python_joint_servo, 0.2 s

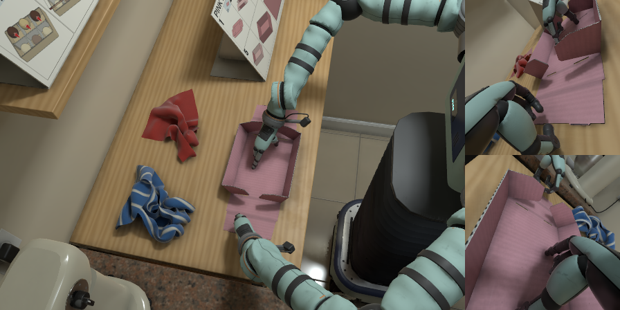R joints 83 34 -96 83 85 -32 23, 514 11 10, 0 -1 -100, 51 86 -1, 61, tips 12 -10 103, 13 91 103, 5 37 63. L joints 63 70 -84 90 128 -22 -42, 522 258 15, 10 -12 -99, -62 77 -16, 12, tips 14 -22 91, 14 -57 92, 5 -37 63. Torso joints 287. Base. Camera 384 588 1038, 19 -47 -86, -97 -22 -9
right.servo_j([1.453, 0.585, -1.682, 1.441, 1.486, -0.556, 0.409])
right.gripper.move(0.061)
right.move_thumb(0.012, -0.010, 0.103)
right.move_index(0.013, 0.091, 0.103)
right.move_middle(0.005, 0.037, 0.063)
left.servo_j([1.102, 1.228, -1.475, 1.577, 2.241, -0.384, -0.727])
left.gripper.move(0.012)
left.move_thumb(0.014, -0.022, 0.091)
left.move_index(0.014, -0.057, 0.092)
left.move_middle(0.005, -0.037, 0.063)
torso.move(0.287)
base.move(0.000, 0.000, 0.000)

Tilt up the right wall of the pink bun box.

right.servo_j([1.464, 0.605, -1.676, 1.469, 1.479, -0.556, 0.424])
right.gripper.move(0.058)
right.move_thumb(0.015, -0.006, 0.103)
right.move_index(0.015, 0.091, 0.103)
right.move_middle(0.005, 0.037, 0.062)
left.servo_j([1.196, 1.290, -1.528, 1.642, 2.253, -0.398, -0.670])
left.move_middle(0.005, -0.037, 0.062)
